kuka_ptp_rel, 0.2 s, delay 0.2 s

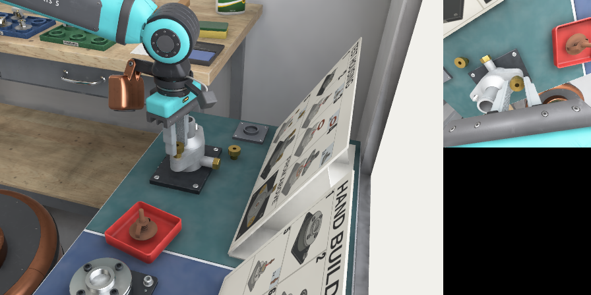R joints -22 4 102 0 74 -157, 641 237 97, 0 0 -100, -2 -100 0, 27. Camera 1038 -321 569, -39 72 -57, 87 49 3

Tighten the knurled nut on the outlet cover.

PTP_REL {A1 -0.03, A2 -0.01, A3 0.02, A4 -0.06, A5 -0.03, A6 22.75}
GRIP(0.0)
